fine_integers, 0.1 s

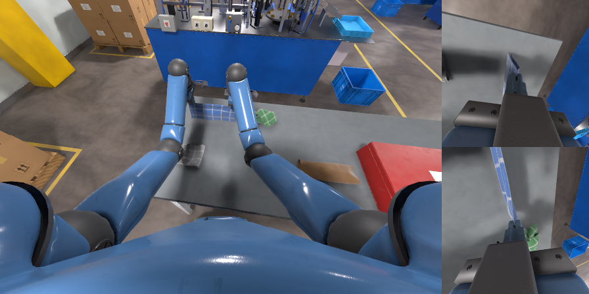R 686 -67 942, 27 -4 -96, 95 -12 28, 2. L 716 153 942, 27 -4 -96, 95 -13 28, 2. Base. Head 0 58. Camera 100 0 1482, 53 0 -85, 0 -100 0
68621,-6662,94163,21933,19262,2703,226,71570,15289,94208,22017,19129,2676,223,0,0,0,-11,10128

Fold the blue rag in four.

67704,-6447,93302,21716,18912,3048,0,70753,15498,93446,21645,18979,3051,119,-6,-10,0,-1,10127
